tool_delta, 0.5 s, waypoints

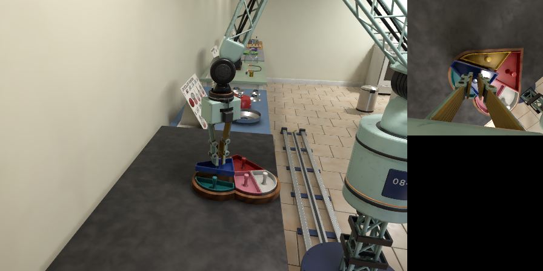R 64 534 960, 0 100 0, 90 0 45, 16. Base. Camera 646, 1 42 91, 100 -1 0

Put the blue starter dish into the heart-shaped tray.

R500501516500500500484 B500500500
